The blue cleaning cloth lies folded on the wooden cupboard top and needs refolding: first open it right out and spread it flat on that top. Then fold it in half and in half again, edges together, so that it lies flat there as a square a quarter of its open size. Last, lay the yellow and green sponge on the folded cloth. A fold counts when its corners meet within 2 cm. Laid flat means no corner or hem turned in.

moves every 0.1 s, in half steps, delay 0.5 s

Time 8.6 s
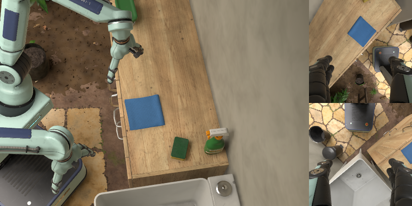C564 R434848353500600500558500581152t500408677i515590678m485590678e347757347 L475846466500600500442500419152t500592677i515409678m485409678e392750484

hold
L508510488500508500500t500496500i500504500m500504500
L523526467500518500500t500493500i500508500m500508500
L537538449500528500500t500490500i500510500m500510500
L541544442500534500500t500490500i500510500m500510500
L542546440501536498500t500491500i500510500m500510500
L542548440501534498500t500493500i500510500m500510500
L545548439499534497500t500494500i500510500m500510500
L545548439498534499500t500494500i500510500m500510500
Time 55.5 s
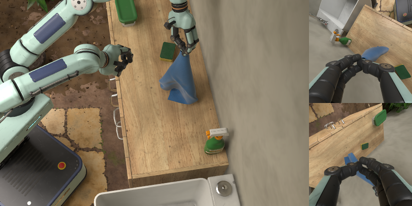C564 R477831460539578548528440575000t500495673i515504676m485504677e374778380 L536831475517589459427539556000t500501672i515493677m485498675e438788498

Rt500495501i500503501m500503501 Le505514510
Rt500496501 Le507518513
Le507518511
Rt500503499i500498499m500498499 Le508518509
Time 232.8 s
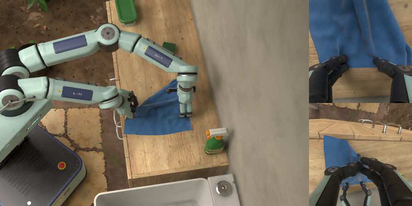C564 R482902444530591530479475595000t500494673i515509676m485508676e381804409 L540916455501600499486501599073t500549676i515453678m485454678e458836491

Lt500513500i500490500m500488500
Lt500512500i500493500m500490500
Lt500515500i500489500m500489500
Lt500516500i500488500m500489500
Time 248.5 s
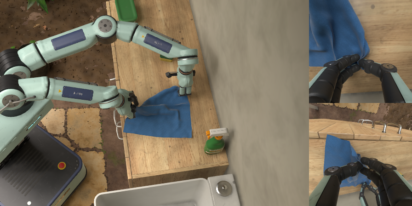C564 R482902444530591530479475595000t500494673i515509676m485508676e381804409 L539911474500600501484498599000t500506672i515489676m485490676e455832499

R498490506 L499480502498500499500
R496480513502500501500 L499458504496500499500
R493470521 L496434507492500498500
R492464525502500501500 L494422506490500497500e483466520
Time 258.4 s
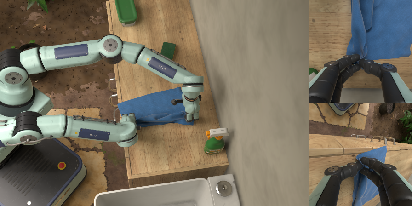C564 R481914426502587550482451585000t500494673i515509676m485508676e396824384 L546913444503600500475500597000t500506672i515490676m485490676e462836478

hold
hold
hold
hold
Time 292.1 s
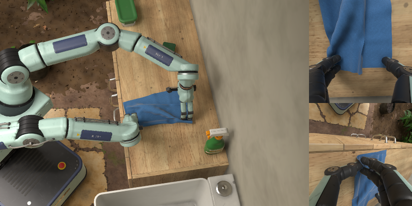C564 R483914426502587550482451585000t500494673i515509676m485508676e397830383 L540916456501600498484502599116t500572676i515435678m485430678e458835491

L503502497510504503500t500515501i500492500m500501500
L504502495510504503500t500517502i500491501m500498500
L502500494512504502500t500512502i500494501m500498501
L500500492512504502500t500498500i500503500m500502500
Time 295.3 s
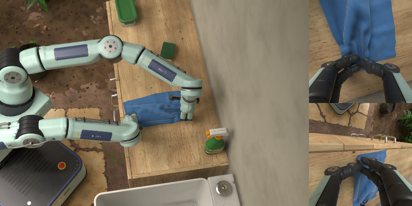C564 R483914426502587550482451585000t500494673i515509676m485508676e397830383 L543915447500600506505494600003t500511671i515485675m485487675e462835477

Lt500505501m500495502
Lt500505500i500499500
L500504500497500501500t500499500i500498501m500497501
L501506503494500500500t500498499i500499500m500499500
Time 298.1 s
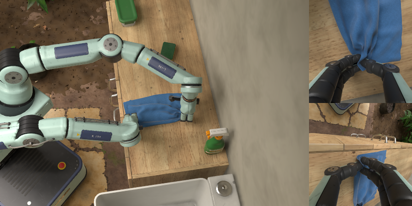C564 R483914426502587550482451586000t500494673i515509676m485508676e397830383 L543916442500600499505501600000t500511673i515495675m485494676e462836478

L498478506
L498474508m500518492
L500474508
L500476506
L499486504499500502500i500515493
Lm500518491
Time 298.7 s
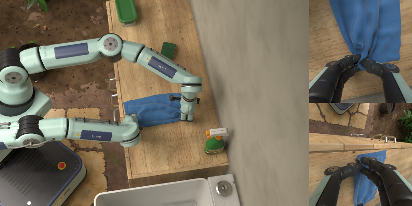C564 R483914426502587550482451586000t500494673i515509676m485508676e397830383 L543914442500600499505501600000t500511673i515495675m485494676e462834478

Lt500478489
hold
hold
Li500516492
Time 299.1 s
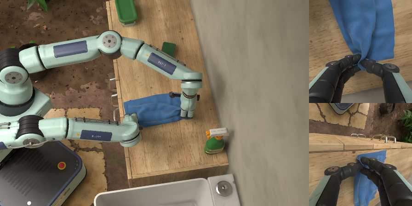C564 R483914426502587550482451585000t500494673i515509676m485508676e397830383 L543909444500600499505501600000t500511673i515495675m485494676e461831479

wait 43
L496498511500496500500
L495496523500492500500
L494494532500492500500
L494494532500492500500e490502531
L496496532500490500500e491502529
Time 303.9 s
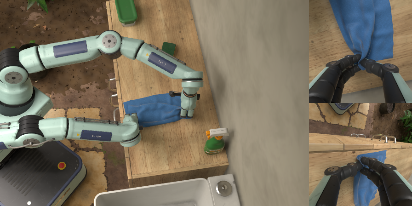C564 R483914426502587550482451585000t500494673i515509676m485508676e397830383 L543909444499600499505501600000t500511674i515495675m485494676e462832479

L495498528500490500500
L496496518
hold
hold
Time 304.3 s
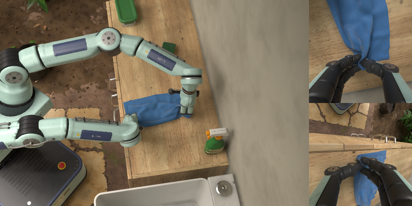C564 R483914426502587550482451585000t500494673i515509676m485508676e397830383 L542908449499600499500501600000t500511674i515495675m485494676e460831484

hold
hold
hold
hold
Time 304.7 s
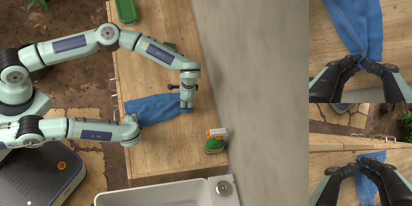C564 R483914426502587550482451586000t500494673i515509676m485508676e397830383 L541907454500600499495501600000t500511674i515495675m485494676e459830487

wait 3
L503502484500504500500
L504506468503508499500
L505508458503510499500
L506508460503510499500
L506514466503508499500
L505522470502508501500
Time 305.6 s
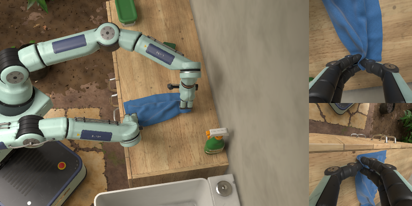C564 R483914426502587550482451586000t500494673i515509676m485508676e397830383 L541908453500600499496501600000t500511674i515495675m485494676e459830486

L503528478
L501530490502502501500
L499518502509500499500t500485492i500510495m500512494
L500506506513500498500t500496499i500499500m500501499
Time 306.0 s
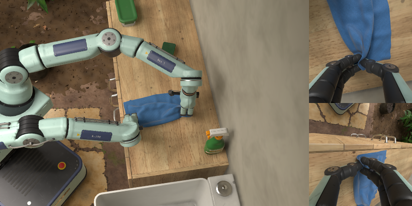C564 R483914426502587550482451586000t500494673i515509676m485508676e397830383 L543910445500600501502499600000t500511674i515495675m485494676e461832480

L500498506513498498500t500508503i500488503m500489502
L500498508511496499500t500506503i500490503m500491502
L498498506506494500500t500510503i500488503m500488502
L500498506504494499500t500503501i500495501m500495501
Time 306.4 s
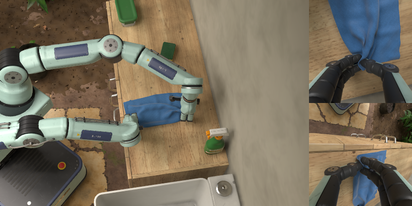C564 R483914426502587550482451586000t500494673i515509676m485508676e397830383 L543915443500600504505496600000t500511674i515495675m485494676e463835475

L498498506504496499500t500504500i500493500m500493500
L498498506504496501500t500500499i500496500m500496500
L498498506504496501500t500504500i500493500m500493500
L498498506502494501500t500502500i500496500m500496500
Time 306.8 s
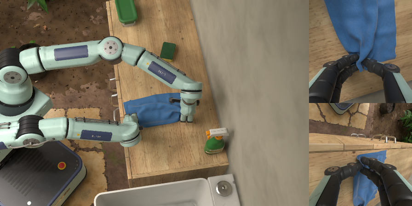C564 R483914426502587550482451586000t500494673i515509676m485508676e397830383 L543915444500599511502489599010t500518677i515485678m485485678e463834473

L498498506t500505500i500496500m500495500
L500500506502496501500t500503500i500499500m500497500e497506501
L500500506502496501500t500505500i500497500m500497500e497506501
L498500506500494500500t500502500i500499500m500499500e501506504
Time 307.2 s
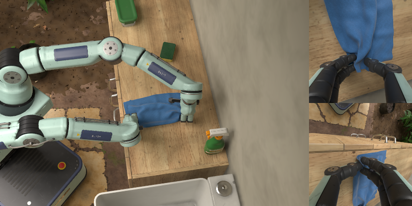C564 R483914426502587550482451586000t500494673i515509676m485508676e397830383 L543914446500599514499486599020t500521676i515479678m485478678e463833472

L498498508500494500500t500505500i500495500m500496500e498500508
L498498508500496500500t500507500i500493500m500493500
Lt500510500i500491500m500491500
Lt500507500i500493500
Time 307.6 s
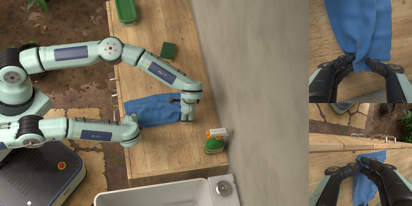C564 R483914426502587550482451585000t500494673i515509676m485508676e397830383 L543914447499599514496486599028t500526677i515475678m485474678e463834473

hold
Li500497500
hold
L497502501498496499500t500502500i500496500m500496500
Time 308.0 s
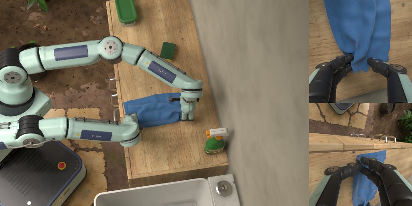C564 R483914426502587550482451586000t500494673i515509676m485508676e397830383 L542914448499599514493486599043t500533677i515468678m485468678e463834474

L495504503494492500500i500496500
L496506505490492499500t500503500i500495500m500495501
L498508508484496497500t500503500i500494500m500494501
L500508508484500499500t500503500i500494501m500494501
L500508506485500500500m500494501
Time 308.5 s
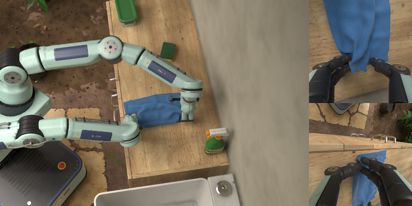C564 R483914426502587550482451585000t500494673i515509676m485508676e397830383 L542914448499599514493486599050t500537677i515464678m485464678e463834474

L499508504490500499500t500503500i500495500m500494500
L498506506t500504500i500494500m500493500
L498506506498500499500m500493500
L498504506t500505500i500494500m500492500
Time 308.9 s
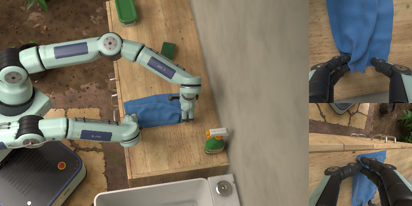C564 R483914426502587550482451585000t500494673i515509676m485508676e397830383 L542915449500600505488495599058t500540677i515460678m485461678e461834481

L498504506i500494500
L500504506t500507500i500493500m500492500
L498504506t500506500m500495500
L498504506t500509500i500493500m500493500
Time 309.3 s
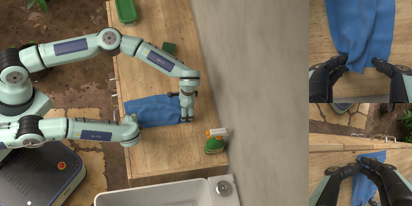C564 R483914426502587550482451586000t500494673i515509676m485508676e397830383 L542915450500600499488501599067t500544677i515455678m485455678e460835485

L498504506t500507500
L500504508t500509500i500493500m500494500
L500504508t500507500i500494500m500495500
L498504508t500508500i500493500m500494501
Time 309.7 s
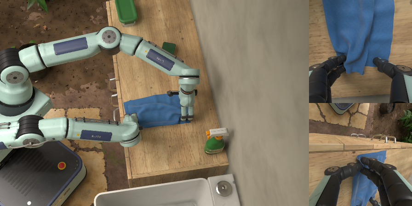C564 R483914426502587550482451586000t500494673i515509676m485508676e397830383 L542916451501600499488501599078t500549676i515449678m485448678e460835486

L498504506t500507500i500493500m500494501
L498504506t500507499i500493500m500495500
L500504506t500507500i500493500m500494500
L500504506t500506500i500494500
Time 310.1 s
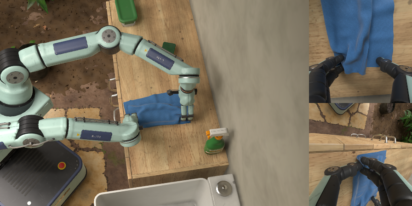C564 R483914426502587550482451585000t500494673i515509676m485508676e397830383 L541916453501600499488501599093t500558676i515443678m485442678e460835487

Lt500503500
L499504502t500498500i500498500
L500502500504500501500t500490500i500505500m500504500
L500498500508500502500t500482501i500512501m500511501
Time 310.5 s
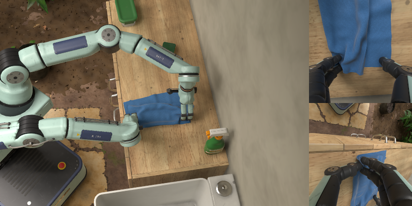C564 R483914426502587550482451585000t500494673i515509676m485508676e397830383 L541916454501600499488502599107t500566676i515436678m485436678e459835489

L501498498510500501500t500475499i500519500m500519500
Lt500479498i500517500m500518500
Lt500489499m500511500
L499502502t500521501i500487500m500488500
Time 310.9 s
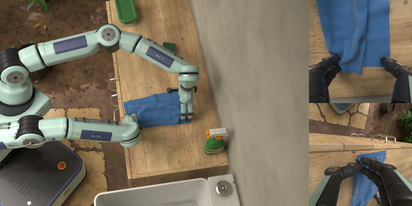C564 R483914426502587550482451586000t500494673i515509676m485508676e397830383 L541916455500600499488501599112t500567676i515433678m485433678e459835488

R500500500 Li500481499m500483499
Lt500519500i500481499m500482499
Li500488499m500488499
Li500493499
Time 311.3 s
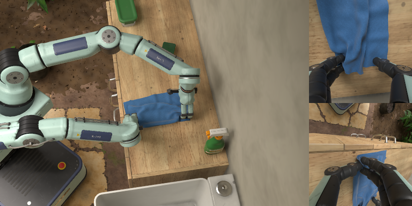C564 R483914426502587550482451586000t500494673i515509676m485508676e397830383 L541915455500600503488497599068t500541675i515450678m485450678e460834486

Li500497500m500497500
Li500499500m500501500
Lt500502500i500498500m500498500
L499504497499502502500i500502500m500502500
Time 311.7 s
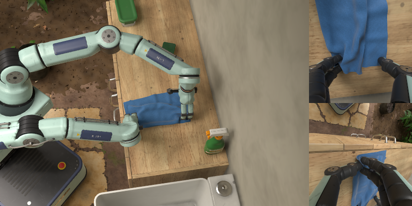C564 R483914426502587550482451585000t500494673i515509676m485508676e397830383 L541915455500600503488497599107t500563677i515434678m485434678e460834486

L499506497496502501500i500503500m500503500
L498508499494500500500t500501500i500504501
L499508502494498500500t500503500i500501501m500501501
L499506504
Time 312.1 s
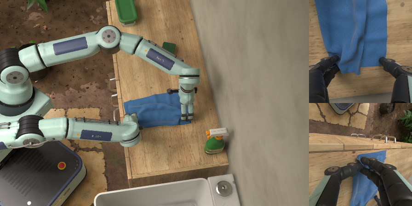C564 R483914426502587550482451585000t500494673i515509676m485508676e397830383 L541915455500600503488497599112t500565677i515429677m485430677e460834486

L498506506t500503500
Lt500505500i500498500m500498500
L498506508t500504500i500499500m500499500
L498506508t500507500i500496500m500497500
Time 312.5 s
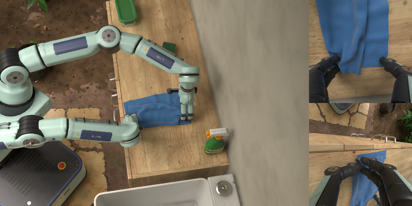C564 R483914426502587550482451586000t500494673i515509676m485508676e397830383 L541916454500600499488501599112t500566677i515432678m485432677e459835488

L500506508m500497500
L500506506t500506499i500496500m500497500
Lt500505499
L499506504502500501500m500498500
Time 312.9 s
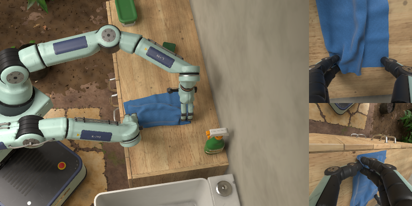C564 R483914426502587550482451585000t500494673i515509676m485508676e397830383 L541916455500600499488501599117t500570677i515431678m485430678e459834488

L499502502504500499500
L500500500506500500500
L500500500508500500500t500498500i500498500m500499500
L501500498t500494501i500503500m500504500
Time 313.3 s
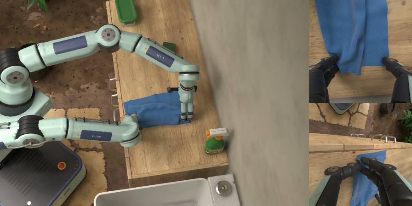C564 R483914426502587550482451585000t500494673i515509676m485508676e397830383 L541916456500600499488501599123t500573677i515428678m485428678e459834489

R500500500 L499502496504500501500t500493501
L499502496t500486502i500510502m500509502
L501502496502502501500t500499500i500502500m500502500
L502502494t500501499i500504500m500505500e502506492
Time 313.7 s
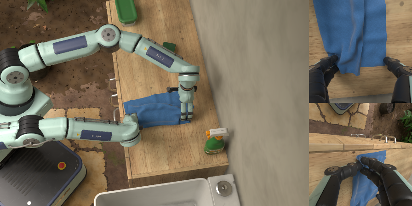C564 R483914426502587550482451585000t500494673i515509676m485508676e397830383 L541915456500600502488498599127t500576676i515426678m485426678e459834488

R500500500 L502504494504502501500t500502499i500503499e501508490
L502504494504504501500i500504500m500505500
L502502494t500497500i500505500m500505500
L502504494502502501500t500496500i500506500m500505500
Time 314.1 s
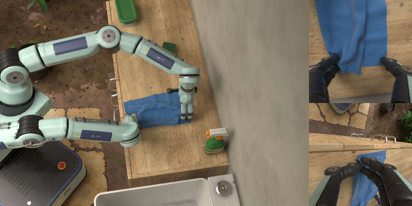C564 R483914426502587550482451586000t500494673i515509676m485508676e397830383 L541915455500600502489497599111t500565678i515431679m485431679e460833486

L502504494502504501500t500496500i500505500m500505500
L502504494t500494500i500506500m500506500
L502504494502502501500t500492500i500506500m500506500
L499502496502502501500t500491500i500506500m500506500
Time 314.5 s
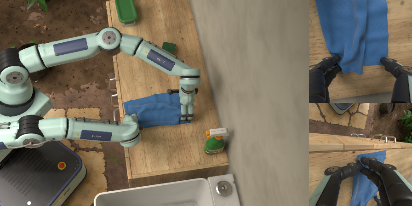C564 R483914426502587550482451586000t500494673i515509676m485508676e397830383 L542915454499600503491497600109t500567677i515435678m485436678e460834484

L501502496503504499500i500506501m500506501
L502502494t500494500i500506501m500506501
L502502494502502501500t500501500i500506500m500506500
L501504496502502501500t500498500i500505500m500505500
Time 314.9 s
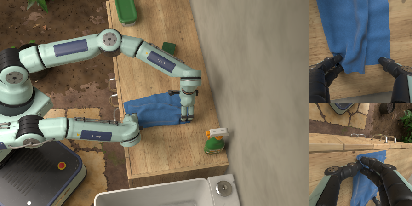C564 R483914426502587550482451586000t500494673i515509676m485508676e397830383 L542915452499600503493497600096t500560677i515441678m485442678e461835483

L501504496502504501500t500496500i500505500m500505500
L501502496i500505500m500505500
L501504496504502501500t500495500i500505500m500505500
L501504496504502501500t500495500i500505500m500505500
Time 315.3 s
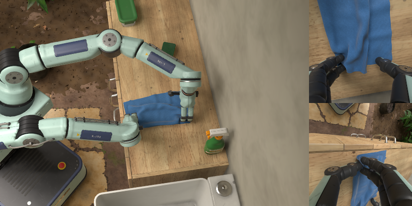C564 R483914426502587550482451586000t500494673i515509676m485508676e397830383 L542915451500600503495497600083t500553677i515447678m485448678e461834482

L501502496t500495500i500505500m500505500
L501504498503502499500t500495500i500505500m500505500
L500504500i500502500m500502500
Lt500489498i500509499m500508499
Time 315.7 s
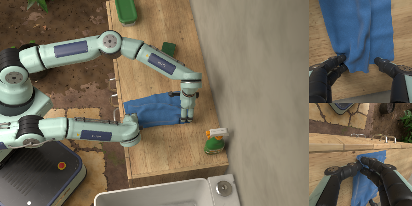C564 R483914426502587550482451586000t500494673i515509676m485508676e397830383 L543915449499600504498496600074t500549677i515452678m485453678e461835480

Lt500499500i500503501m500501501
Lt500494499i500505500m500505500
L499502502t500505501i500499501m500498501
Lt500501501i500500501m500500501
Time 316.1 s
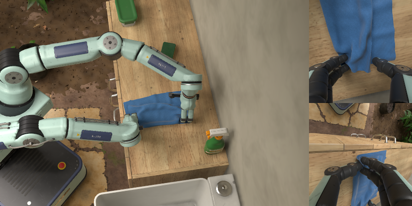C564 R483914426502587550482451585000t500494673i515509676m485508676e397830383 L543915449500600504499496600064t500544677i515456678m485457678e462835480

L500502500499500502500i500501501m500500501
L501502498497500501500t500499500
L501502496t500497500i500504500m500503500
L500502494t500493499i500505499m500505499
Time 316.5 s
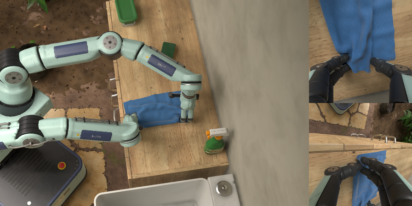C564 R483914426502587550482451585000t500494673i515509676m485508676e397830383 L543915449500600504499496600055t500539676i515460678m485461678e462835480

L500502494t500483496i500513497m500513497
L500502494t500473491i500520495m500521495
L500500494t500473490i500522494m500522494
L500500494t500483495i500515497m500515497
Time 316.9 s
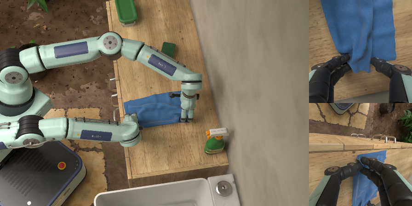C564 R483914426502587550482451586000t500494673i515509676m485508676e397830383 L543915448500600503499497600055t500540677i515462678m485462678e462835480

L500500494t500494501m500507500
L500500494t500502504i500502502m500501502
L500498494502500501500t500505504i500498502m500498502
L500498494t500510505i500494503m500494503
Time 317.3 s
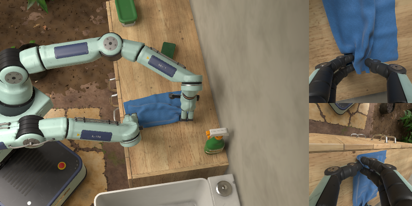C564 R483914426502587550482451586000t500494673i515509676m485508676e397830383 L543915447499600503499497600009t500513669i515481674m485482673e462835478

L500500492t500513505i500491504m500491504
L500500492t500511504m500492503
hold
Lt500504501
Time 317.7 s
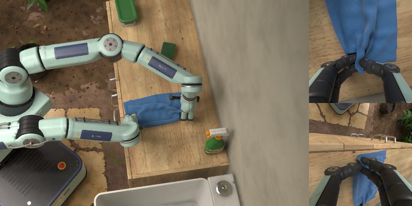C564 R483914426502587550482451586000t500494673i515509676m485508676e397830383 L543915446499600504499496600000t500510671i515487674m485487674e462835477

Lt500503501i500499500m500497501
hold
hold
hold
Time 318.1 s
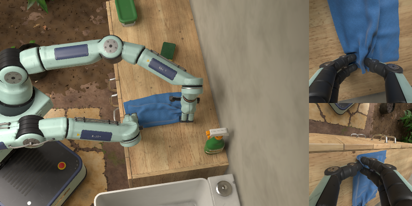C564 R483914426502587550482451586000t500494673i515509676m485508676e397830383 L543915444499600504499496600021t500522676i515479678m485479678e462835476

L499502496503500499500t500499500i500501500m500500501
L499500491505502497500t500495498i500503499m500503499
L499500491t500485495i500510497m500510497
L499500491t500475489i500518493m500518493
L500500494t500475488i500520492m500520492
L500500494t500483492i500516494m500515494
L500500494t500485493m500513495
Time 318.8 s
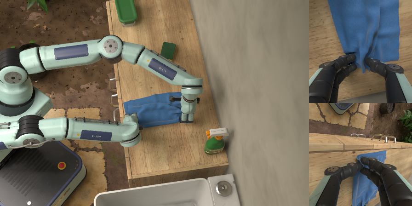C564 R483914426502587550482451586000t500494673i515509676m485508676e397830383 L543915444500600505499495600023t500524677i515479678m485479678e462834475

L499500491m500514495
L500500494498500499500t500484492i500515494
Lt500483492m500515494
Lt500483491
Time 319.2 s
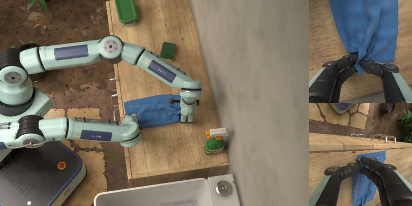C564 R483914426502587550482451586000t500494673i515509676m485508676e397830383 L543915442500600506500494600000t500507670i515491674m485491674e463834474

Lt500482491i500516493m500516493
hold
hold
Lt500481490i500517492
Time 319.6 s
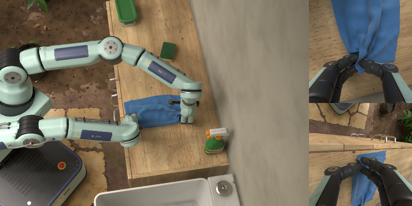C564 R483914426502587550482451585000t500494673i515509676m485508676e397830383 L543915441501600506500494600000t500507672i515491675m485491675e463835474

Lm500517492
hold
L498496499
L498484499499498502500
L499476502
L500470506e499490504
L498474512
L496480520
